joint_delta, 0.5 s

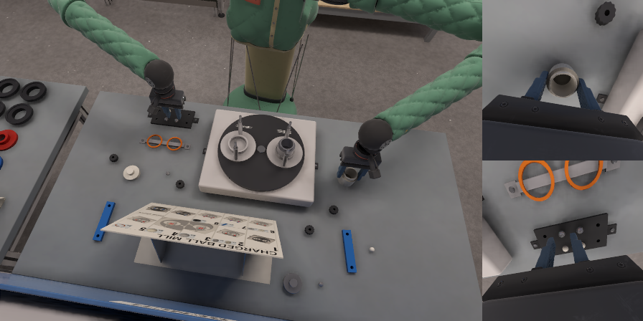R joints 98 56 -106 127 -93 79 -117, 606 -218 52, 0 0 -100, 14 -99 0, 30. L joints 111 74 -123 120 80 -70 55, 660 448 38, 17 2 -99, 14 -99 0, 55. Torso joints 575. Base. Camera 1129 196 903, -43 -12 -89, -28 96 0

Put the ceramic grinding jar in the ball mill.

L511504514504512479497490 B500500500
